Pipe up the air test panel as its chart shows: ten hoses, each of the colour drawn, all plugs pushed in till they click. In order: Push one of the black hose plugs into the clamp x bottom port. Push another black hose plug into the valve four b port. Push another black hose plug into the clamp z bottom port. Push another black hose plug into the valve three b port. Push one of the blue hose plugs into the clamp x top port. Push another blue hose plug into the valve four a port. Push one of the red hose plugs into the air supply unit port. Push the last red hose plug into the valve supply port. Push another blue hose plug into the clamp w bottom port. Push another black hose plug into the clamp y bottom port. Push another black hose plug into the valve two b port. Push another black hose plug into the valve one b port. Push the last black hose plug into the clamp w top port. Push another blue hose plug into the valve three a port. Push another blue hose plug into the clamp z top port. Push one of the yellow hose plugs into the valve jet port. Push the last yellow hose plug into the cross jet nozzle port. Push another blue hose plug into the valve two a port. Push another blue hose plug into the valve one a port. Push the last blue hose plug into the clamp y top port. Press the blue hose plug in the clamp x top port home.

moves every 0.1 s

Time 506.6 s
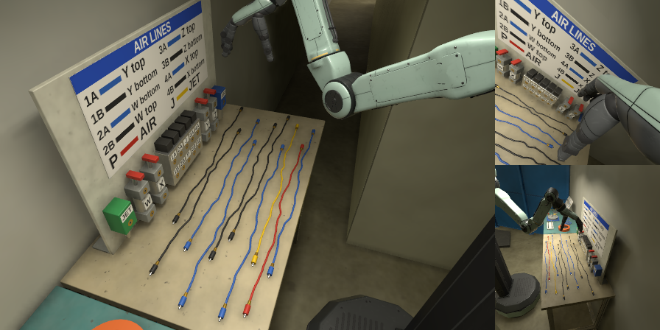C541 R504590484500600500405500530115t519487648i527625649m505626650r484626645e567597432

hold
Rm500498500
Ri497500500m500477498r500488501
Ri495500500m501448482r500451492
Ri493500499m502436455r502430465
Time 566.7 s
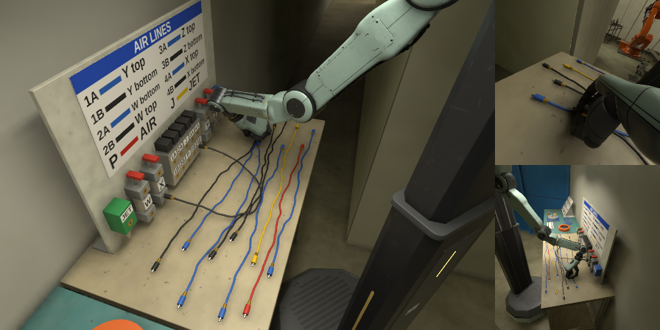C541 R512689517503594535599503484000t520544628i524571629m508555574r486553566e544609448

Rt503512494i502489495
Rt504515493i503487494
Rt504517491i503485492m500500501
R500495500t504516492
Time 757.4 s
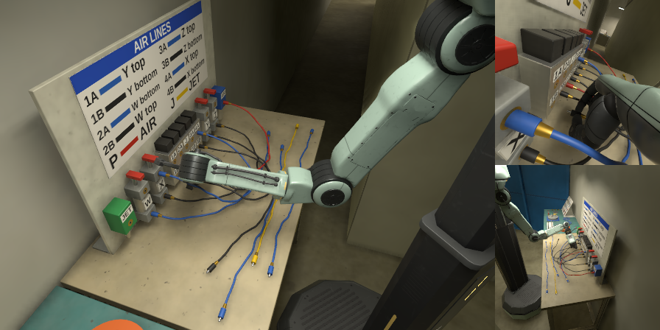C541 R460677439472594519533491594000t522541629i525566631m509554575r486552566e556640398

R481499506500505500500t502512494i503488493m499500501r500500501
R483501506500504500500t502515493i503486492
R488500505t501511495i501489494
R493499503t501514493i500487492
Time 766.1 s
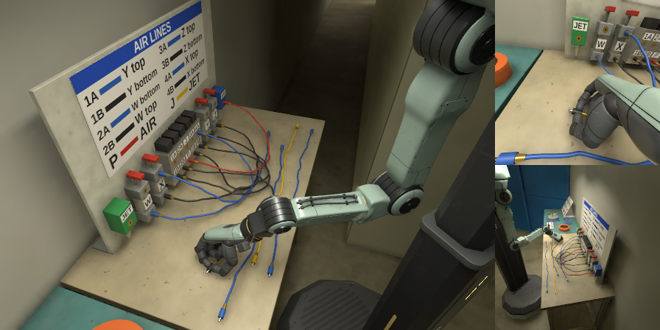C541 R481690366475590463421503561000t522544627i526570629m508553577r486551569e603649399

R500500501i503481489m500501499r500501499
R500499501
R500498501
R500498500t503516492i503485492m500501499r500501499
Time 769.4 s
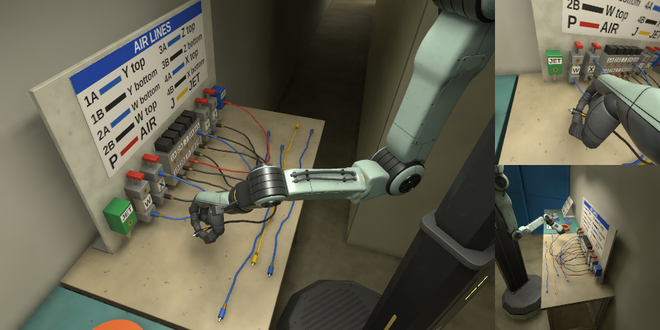C541 R475663374467591475445502583000t523544628i524569629m508554576r486552567e594627396

R489492512502517498500t503517491i504484490
R489492512502517498500t503519490i504482489
R490492513502516498500t503520489i504481488
R490492513501516498500t503521489i504480488
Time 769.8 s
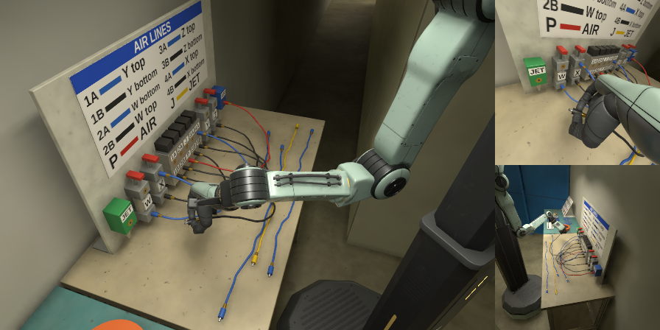C541 R470659380464592486468502595000t523544628i525570630m508554576r486552567e584626392

R489492513501517499500t503519490i504481488
R490491514502517498500t503520489i504480487
R490490513501517498500t503521488i504479486
R489490512501517498500
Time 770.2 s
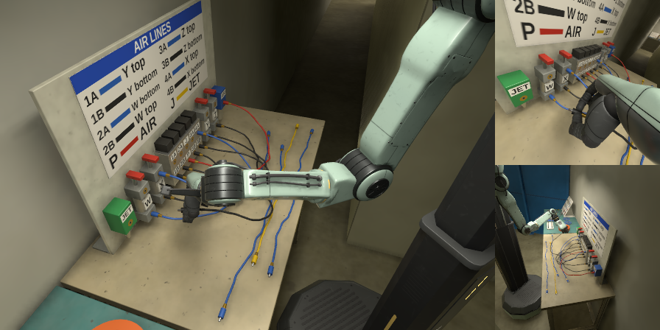C541 R465655387463593497494501600000t523544628i524570630m508554576r486552567e572623388

R489491513501516498500
R488492513500516498500t503519490i504481488
R486493514500517498500t503520489i504480487
R480499517501516498500t503517491i504482489
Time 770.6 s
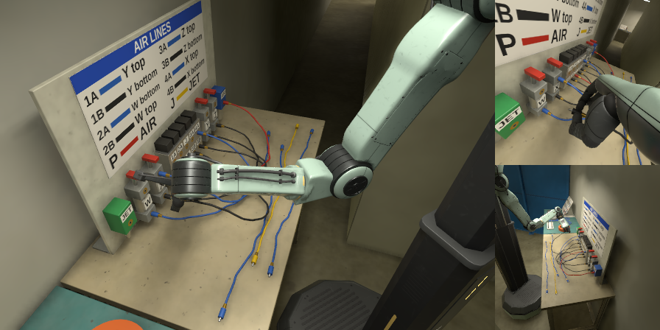C541 R459652393466594506520500598000t523544628i525570630m508554576r486552567e558618385

R475506517501514498500t503520489i504480487
R476511513500508499500t503521488i504479486
R481512508500503500500
R490507504500501500500
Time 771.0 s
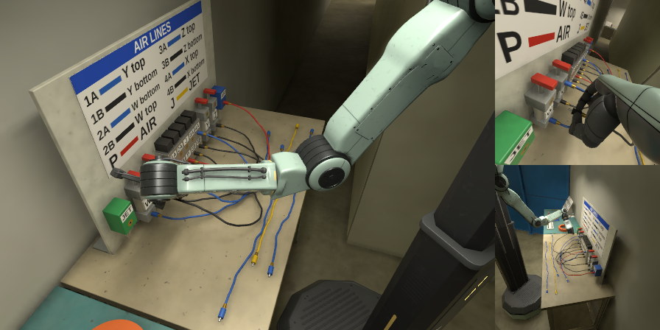C541 R449657399469594511531499595000t523544628i525570630m508554576r486552567e545611384

hold
Rt503519489i504480487
Rt502515492i503484490m500501499r500500499
Rt501511495i502488493m500501498r500500498
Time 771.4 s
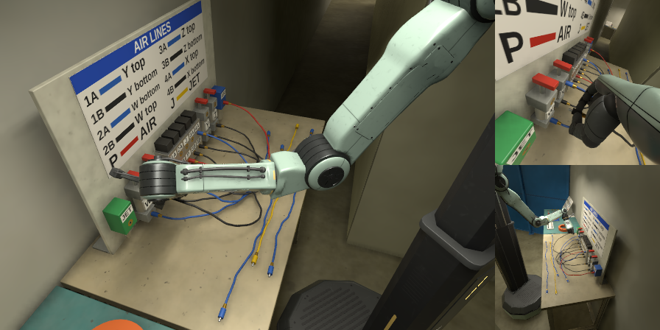C541 R449657399469594510530499595000t523544628i524570630m508555575r486552567e545610384

Rt501508496i502490494r500500499
Rm500499500
Rr500500501
hold
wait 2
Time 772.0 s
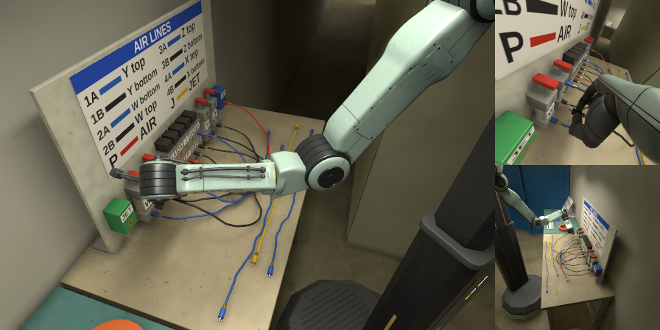C541 R449657399469594510530499595000t523544628i524569630m508554575r486552567e545611384

R493500503500502499500
R486499506499504498500
R483498507499504498500t501510496i502489494m500500501
R485498506t502512494i503487492r500499501
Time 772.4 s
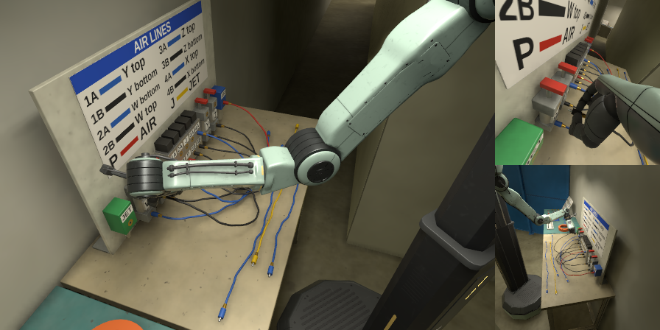C541 R444657401471595511534499594000t523544628i524569630m508554575r486552567e538606384

R489498504500501500500t502512495i503487493
R493498502t502509496i502489494
R494499502t501509496
R494500503
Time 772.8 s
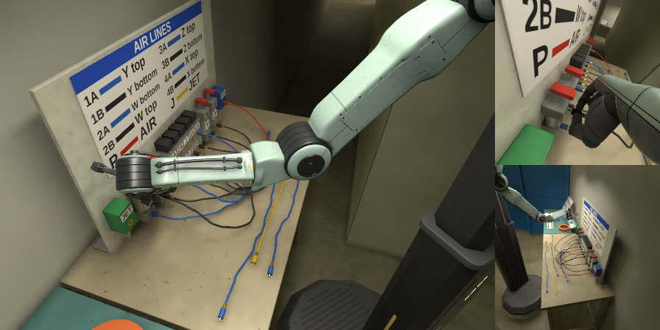C541 R440657402471595512535499594000t523543628i525569630m508554576r486551567e533602384

Ri501490494
R498500501
R499500501t502512495i503488493
Rt502514493i503486491
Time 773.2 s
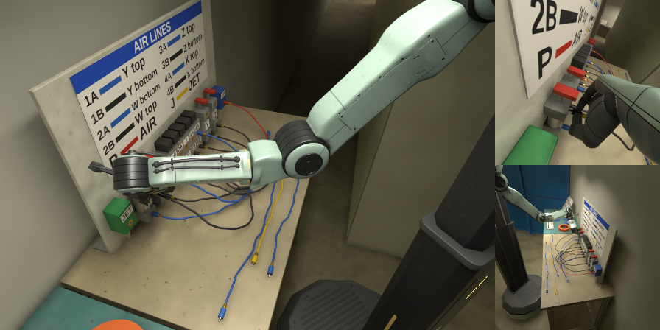C541 R439656402471595512535499594000t523543628i525569630m508554576r486551567e533602384

Rt502516492i503484490
Rt503518490i503482488
Rt503520489i503480487
Rt504521488i503479485
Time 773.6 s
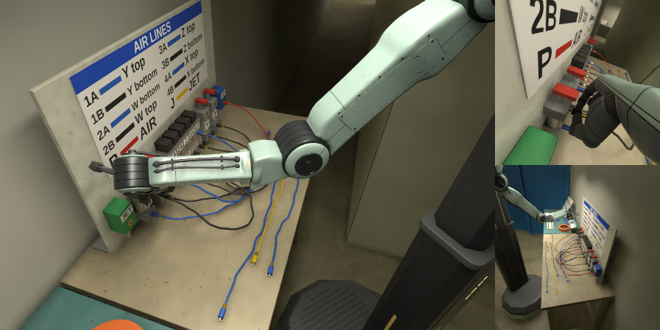C541 R439657402471595511535499594000t523544628i525569630m508554576r486551567e533602384

Ri504479486
hold
hold
hold
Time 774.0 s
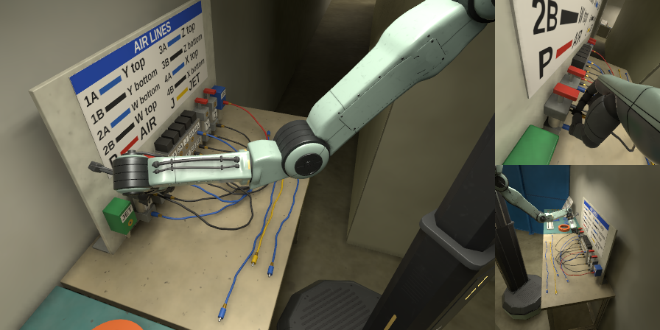C541 R439657402471595511535499594000t523544628i524569630m508554576r486551567e533602384

R497500503499502500500
R494500504499505499500
R492500504500506499500
R490500505500506499500
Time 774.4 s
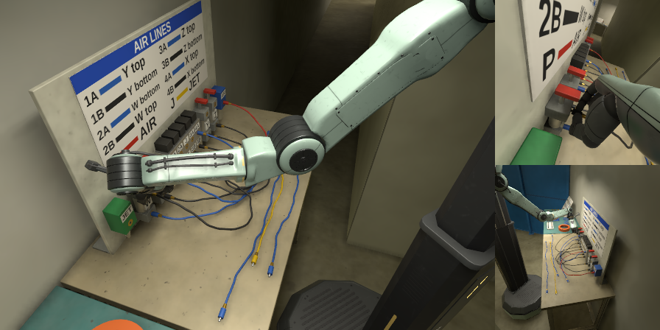C541 R438657402473595513540499592000t523544628i524569630m508554576r486551567e529598383

R491499505
Rt503521487i504480487
hold
hold
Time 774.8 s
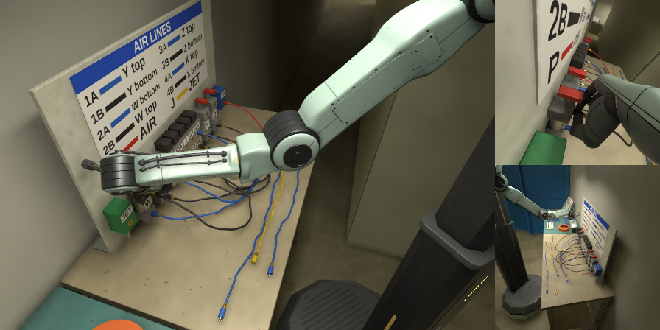C541 R437657403474596513543499590000t522544628i525570630m508554576r486551567e526596383

hold
hold
R499500502t502511494i501489494
R501499501t501500500i500499500
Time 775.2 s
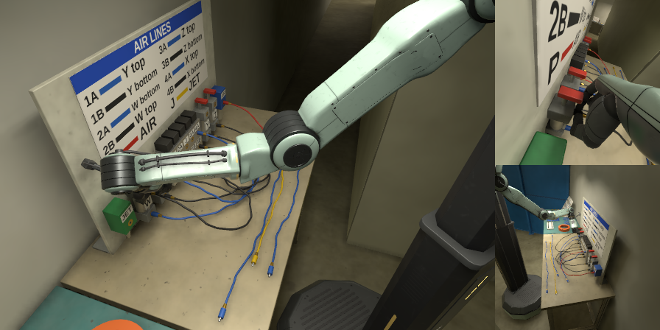C541 R437656403474595513543499590000t521544628i525570631m508554576r486551567e526596383

R502500501t500499500i500501500
hold
R501500500t500499500i500502500
hold
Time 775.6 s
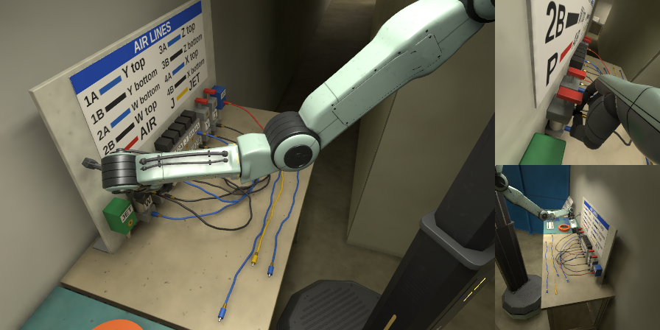C541 R437656403474596513543499590001t521542628i525571631m508554576r486551567e527596383

Rt500495500i500505500m500500501r500500501
Rt501493500i499506500m500499506r500498505
Rm500498509r500499506
Rt501498500i499502500m500498509r500499506
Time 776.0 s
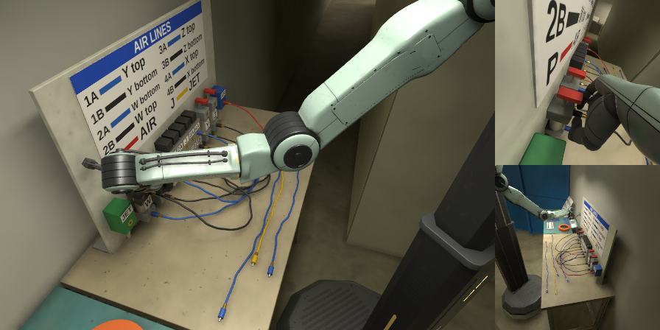C541 R437656403474596513543499590010t521536628i524577631m508552581r486550572e527596383

Rm500500507r500499506
Rm500501505r500499505
Rr500499504
hold
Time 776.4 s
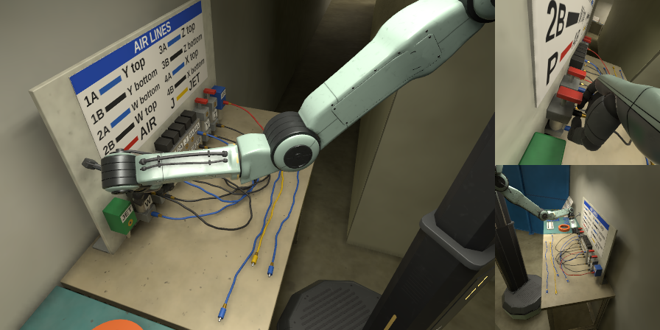C541 R437656403474596513543499590010t522536628i524577631m508552589r487549579e527596383

hold
R505489500
R511480500
R521482506499501501500
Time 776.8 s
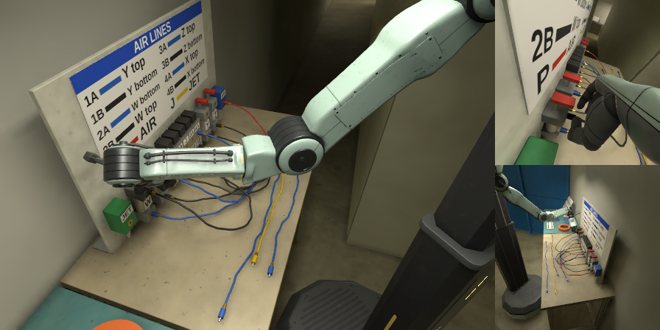C541 R439652403474596513543499590010t522536628i524577631m508553589r487548579e530599384

R529488512499502502500
R533495517499503502500
R537502522499503502500
R541508526498503502500
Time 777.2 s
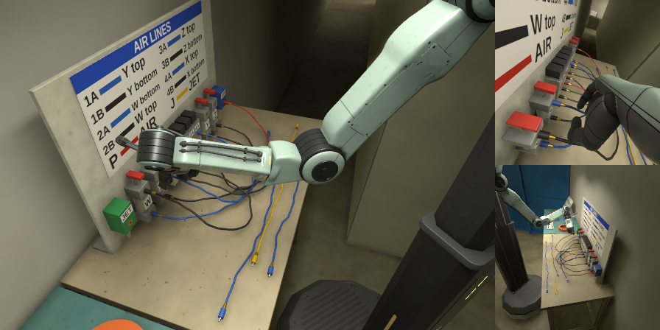C541 R456650412470595511546504589010t522536628i524577631m508553589r487548579e543610388

R543511527498503502500
R544511525499503503500
R544513524499503503500
R545514524498504502500
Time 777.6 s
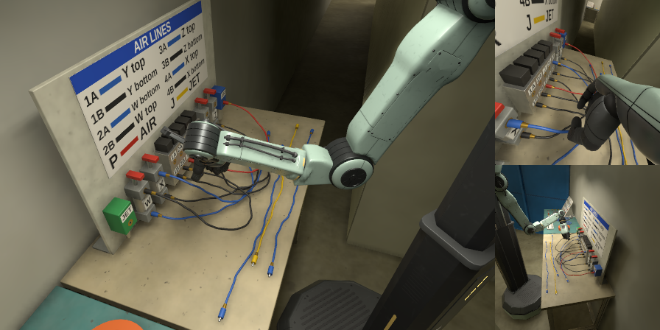C541 R475655423466594510550509586010t522536628i524577631m508553589r487548579e563620395

R545512525498504502500
R544511526499504503500
R541511526500505503500
R539511527500508502500
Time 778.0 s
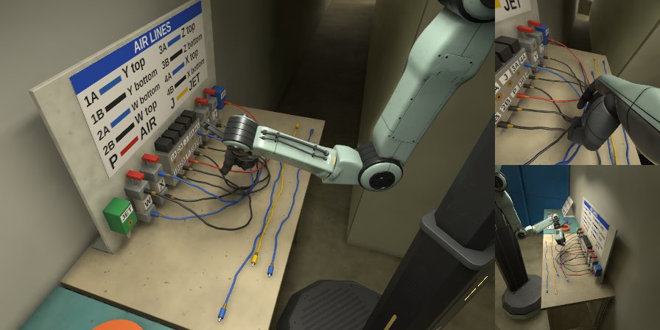C541 R494660435463592510555514582010t522536628i524577631m508553589r487548579e583626398

R538514529501512501500
R536516530502514500500
R532514529502516500500
R527511527503518500500
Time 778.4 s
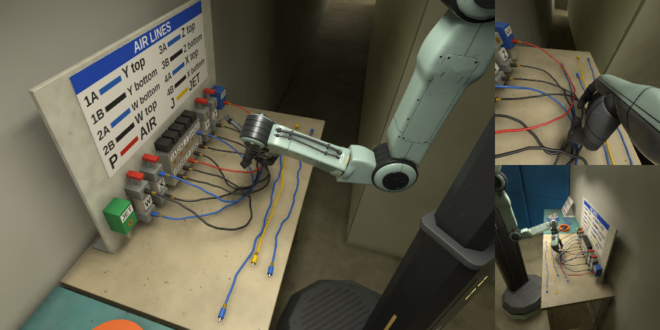C541 R509666449465592519572513568010t522536628i524577631m508553589r487548579e593627399

R523510525503518499500
R521509524503518498500
R520509524503518498500
R519510525503518498500
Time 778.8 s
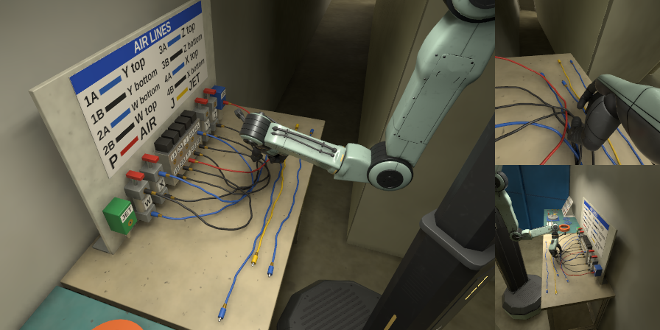C541 R519670460473591532588510546010t522536628i524577631m508553589r487548579e591627400

R519509526503517498500
R520509527502517498500
R522510528502518498500
R521509527502518498500
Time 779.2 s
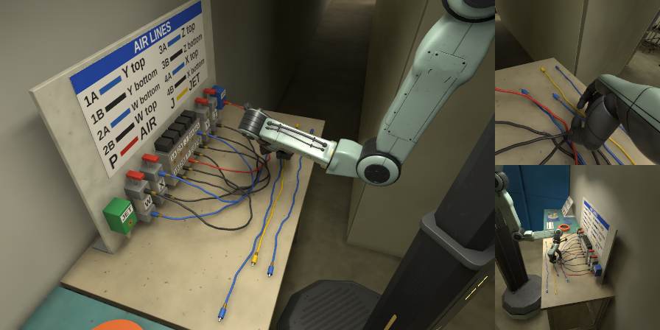C541 R528674473485590540598506521010t522536628i524577631m508553589r487548579e586626403

R520508524502517498500
R518507521502516498500
R516506517501513498500
R512504512501509498500
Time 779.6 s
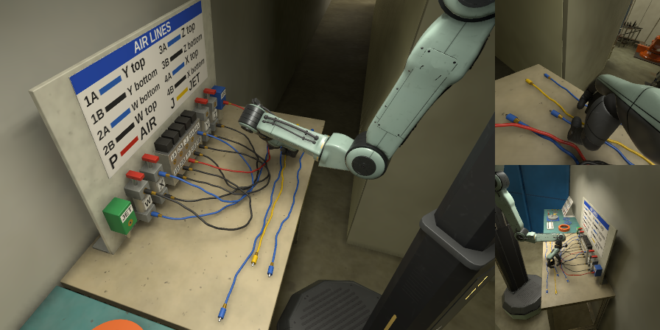C541 R537678482497590544600504499010t522536628i524577631m508553589r487548579e581625408

R506501506
hold
hold
hold
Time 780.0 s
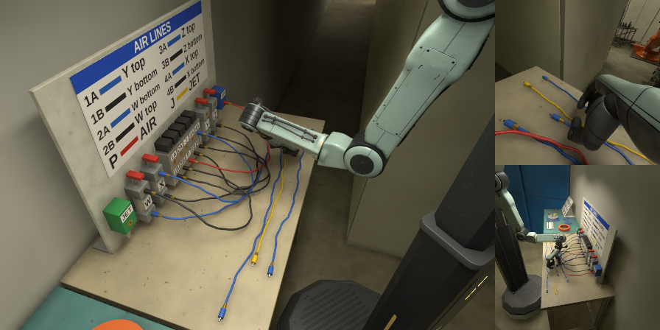C541 R537678483499590544600503498010t522536628i524577631m508553589r487548579e580625409

hold
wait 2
R499505509500501500500
R498510519
R497513527
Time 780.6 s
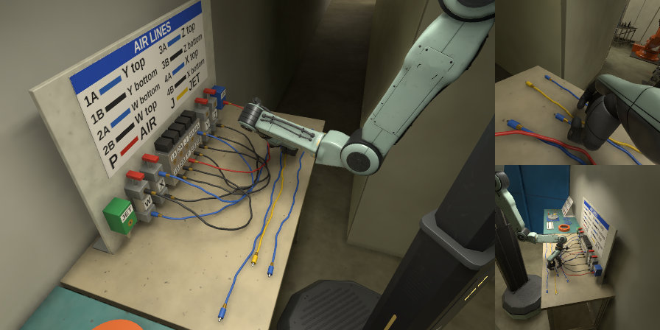C541 R537680487499590544600503497010t522536628i524577631m508553589r487548579e578624411

R497515528
R499516517
R499515505
R499511500
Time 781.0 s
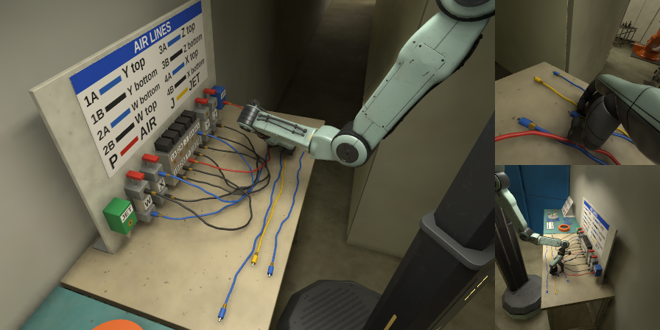C541 R536687496499590544600502497010t522536628i524577631m508553589r487548579e574622416

R498508499
R497508500
R497508500
hold
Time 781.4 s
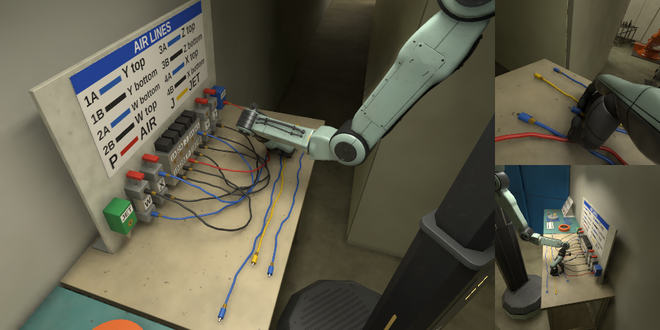C541 R535690495499589545600503497010t522536628i524578631m508553589r487548579e572622417

R499505500i499499500
R500505500499501500500t500500501
hold
hold
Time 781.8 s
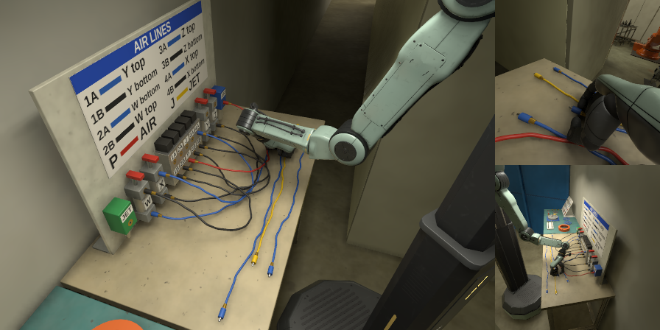C541 R535690495499590544600503496011t522535629i524578630m508553589r487548579e572621417

R499505499500500500500i499499501
Rt500502499i499500500
Rt500505499
Ri500501500
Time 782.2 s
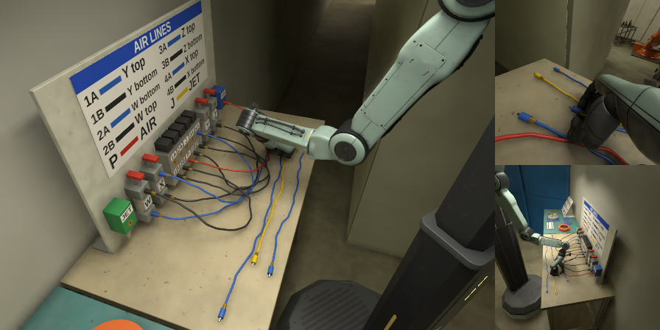C541 R535690495499590544600503496010t523536629i523578630m508553589r487548579e572621417

Ri500501501
hold
R500504500i499502501
Rt499497500i499501501
Rt500502498i500496499m500500499r500500499
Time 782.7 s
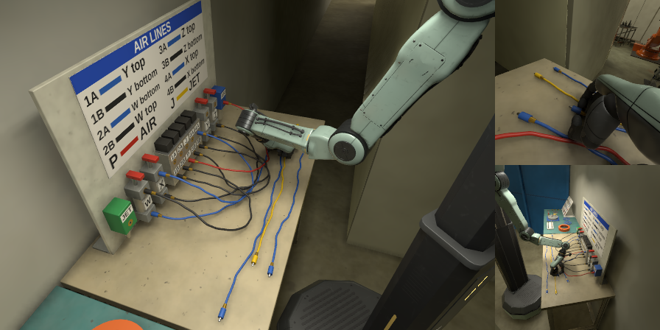C541 R535690495500590544600502496008t522538628i524578629m508553589r487548579e572621417

Rt499498500i499501501m500500501r500500501
Rt500502501i499502502m500500501
Rt500502501r500500501
hold
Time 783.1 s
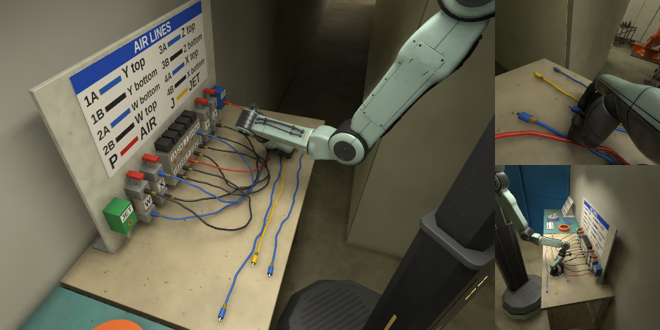C541 R535690495500590544600502496006t522540629i524578629m508553590r487548580e572621417

Rt500502500
Rt500502500
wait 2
Rt499502500
hold
Rt500502500
Rt500502500
hold
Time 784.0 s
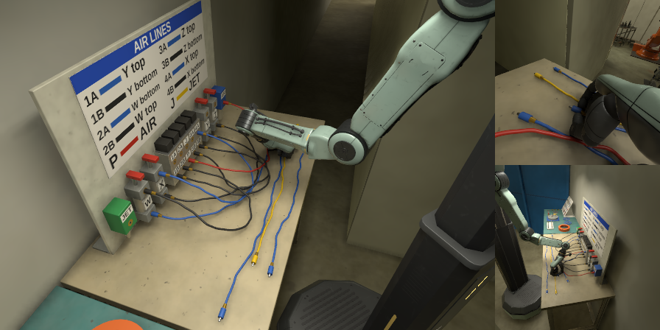C541 R535690495500590544600502496001t522545629i524578629m508553590r487548580e572621417

Rt500502500
Rt500502500
hold
Rt500502500
Rt500502500
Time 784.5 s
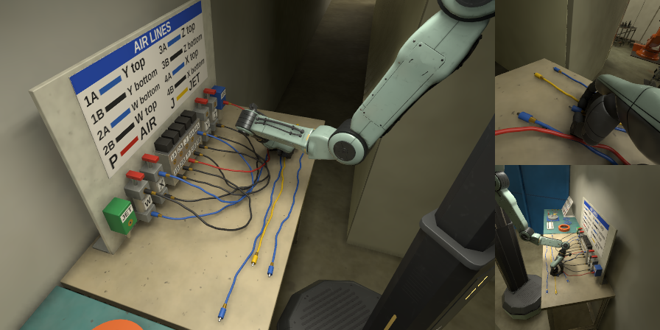C541 R535690495500590544600502496000t522547629i524579629m508553590r487548580e572621417

Rt500502500
Rt500499499
Rt501507495i501493498m500500497r500500498
Rt503515490i503485494m500499496r500500496
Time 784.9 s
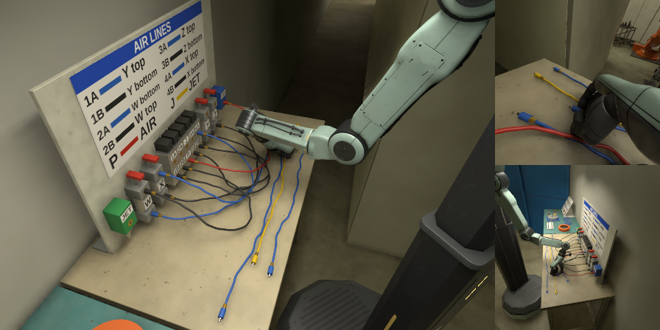C541 R535690495500590544600502496000t522550627i524577628m508553588r487549579e572621417

Rt503520487i503480491
Rt503517489m500500496r500500496
Rm500500496r500500497
R499503500t504518489m500500496r500500497
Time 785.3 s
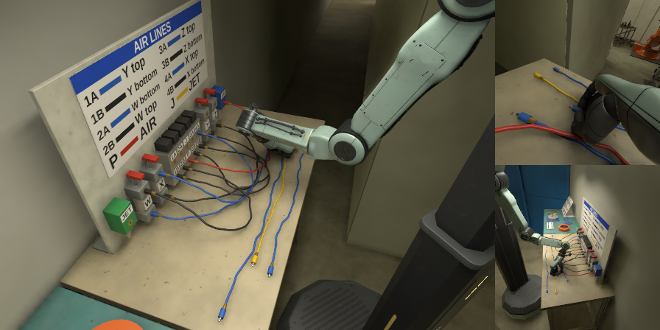C541 R535690495500590544600502496000t522550627i524577628m508552583r487549574e572621417

R499502500m500500496r500501497
R498501500m500500496r500501497
R498500500
R499500500i504481491m500501497r500501497
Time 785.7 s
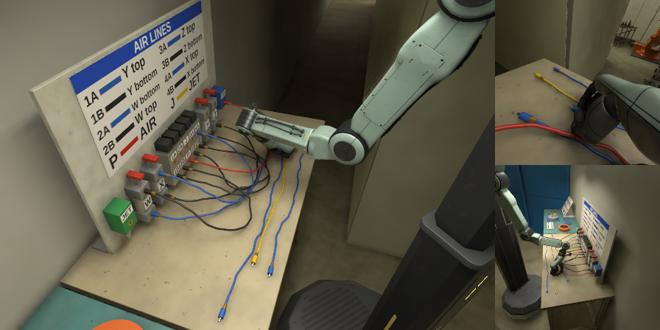C541 R535690495499590544600503496000t522551627i524577629m508552579r487550571e572621417

hold
hold
Rt503519488i502481490m500501498r500501498
Rt503517489i501482491
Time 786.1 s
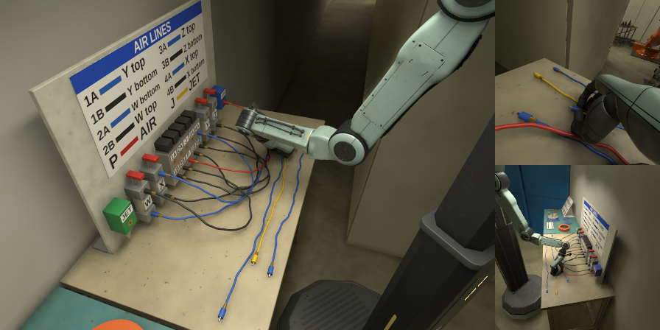C541 R535690495499590544600503496000t522551627i525576629m508554576r486551568e572621417

R500500500t502514492i500486494m500501498r500501498
Rt502513493i501487495r500501499
Rt503515491i503485493
R500499500t504518489i504482491
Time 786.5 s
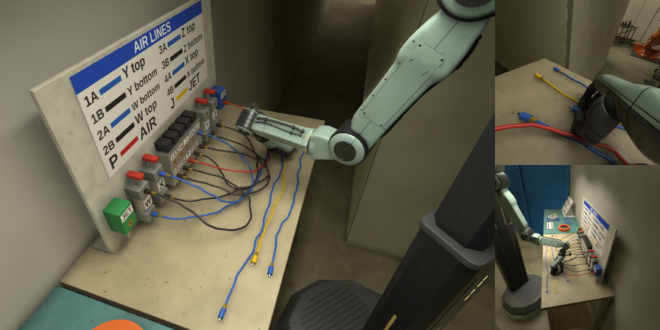C541 R535689495499590544600503496000t522550627i524576629m508554575r486552566e572621417

R500489500t504520487i504480490m500500501r500500501
R499477501
R497465500500498500500t503516490i501483492
R494457497500495499500
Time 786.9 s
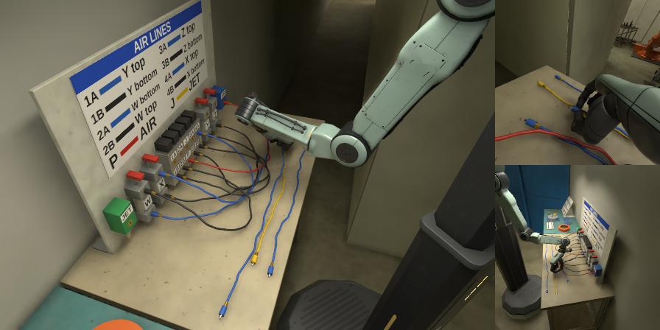C541 R534677495498590544600503499000t522551628i526576630m508554576r486552567e573622416

R487460492499491498500t504518488i501482490
R481467489499487497500t504520487i502480489
R478479488499484497500
R476490488499483497500
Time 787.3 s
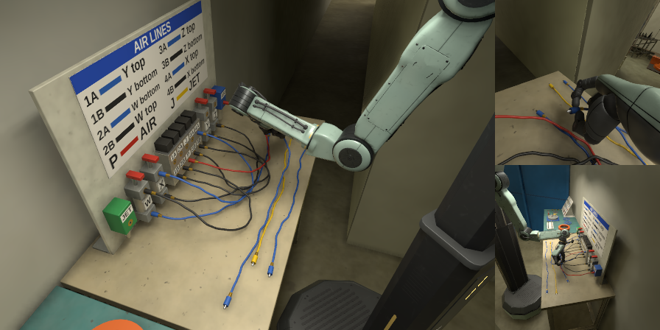C541 R525665490492591541598499519000t519552628i537570628m508554576r486552567e574623413

R476494488499483496500t507521486i490486493
R476495487500484496500t509518489i490488494m500500499r500500499
R476496487500484497500t510513492i492489495m500500498r500501498
R475496487500483498500t511510493i498490495
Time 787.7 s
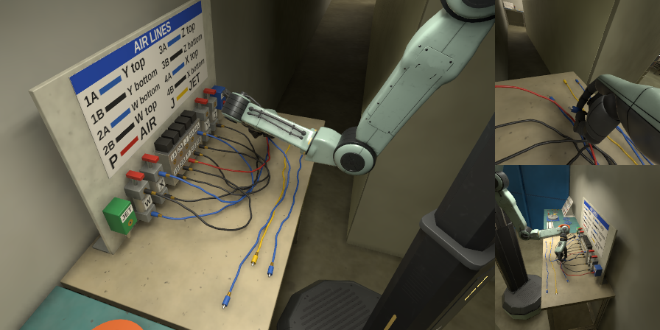C541 R514663484488592538590494543000t519551629i524576631m508554574r486553566e573623410

R475496488500483497500t509511493r499500500
R476496488500484497500t506512493m500500501r500499501
R476495488500484497500i502488494
R476494488500483497500
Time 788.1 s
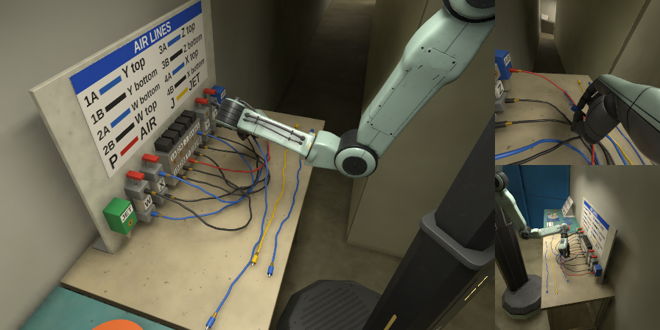C541 R503661478483592535576489565000t522550629i523576631m508554575r486552567e573623407

R476494488501483498500t503512493i502489495m500500501
R476495488501484498500t503513492i502488494
R477496488501484498500
R477496487501484498500t503512493i502489494
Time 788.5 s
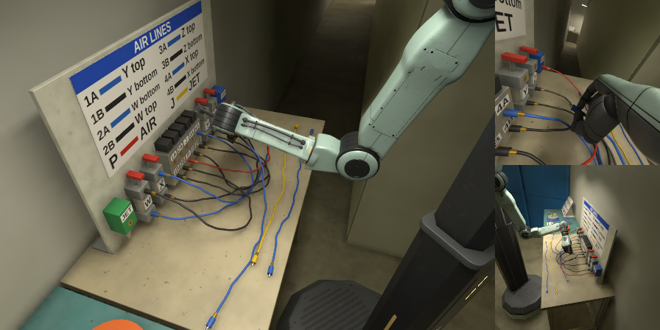C541 R492659472479593531556486581000t522550629i523576631m508554575r486552567e573623405

R476497487501484497500t504514492i503487494
R474499489502484498500t503512494i502489495
R469503492502484498500t503514492i502487494
R465507497501486498500t503516490i502484492
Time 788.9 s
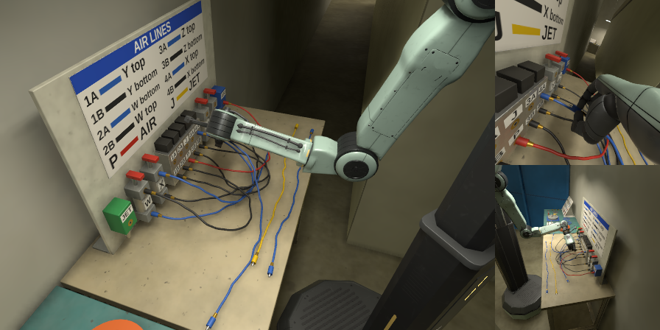C541 R479659467476593528535481592000t522550629i524576631m508554575r486552567e571623404

R470511501501492500500t504518489i503482491
R479512504500497501500t505520487i504480489
R490508503t506522485i504479488
Rt506523484i504478487
